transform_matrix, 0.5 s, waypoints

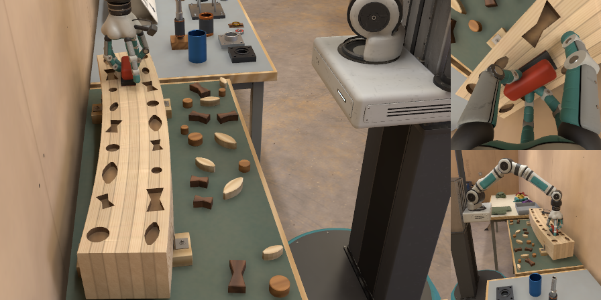R 639 -262 180, 0 0 -100, 100 -1 0, 26, tips 0 -25 146, 89 -29 145, 12 17 145, -3 17 142, -89 -29 145. Base. Camera 580 1144 826, -13 -82 -56, -99 15 0
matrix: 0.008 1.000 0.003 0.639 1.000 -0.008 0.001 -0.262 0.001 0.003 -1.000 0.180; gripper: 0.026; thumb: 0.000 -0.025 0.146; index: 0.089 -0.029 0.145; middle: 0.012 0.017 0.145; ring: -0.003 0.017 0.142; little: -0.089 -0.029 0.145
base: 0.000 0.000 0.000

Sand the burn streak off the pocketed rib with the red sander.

matrix: 0.007 1.000 0.005 0.638 1.000 -0.007 0.000 -0.357 0.000 0.005 -1.000 0.175; gripper: 0.011; thumb: 0.000 -0.001 0.132; middle: 0.005 -0.002 0.133; ring: -0.002 0.000 0.135
